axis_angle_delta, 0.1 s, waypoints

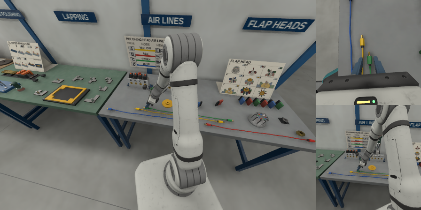R 559 71 51, 20 44 -88, 91 -42 0, 32. Base. Head -15 48. Camera 0 130 665, 65 -17 -74, -25 -97 0

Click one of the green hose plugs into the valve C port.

position: 0.2 -0.1 -0.6; rotation: -0.90 -0.09 -0.43 0.3; gripper: 2.7
base: -0.1 0.0 0.0
